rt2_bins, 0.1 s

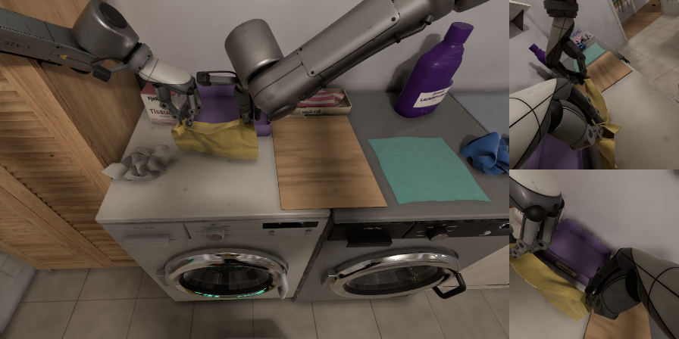R 628 21 173, 0 0 -100, 100 2 0, 0, tips 18 46 132, 25 60 134, 6 59 134, -11 56 132. L 630 174 168, 0 -2 -100, -5 100 -2, 0, tips 18 -44 133, 24 -59 135, 6 -58 134, -11 -55 132. Base. Head 0 49. Camera 135 1 548, 66 0 -76, 0 -100 0

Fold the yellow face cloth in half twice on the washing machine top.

0 134 129 136 128 128 128 255 128 128 128 128 128 128 128 128 128 128 128 128 134 129 136 128 128 128 255 128 128 128 128 128 128 128 128 128 128 128 128 128 128 128 128 128
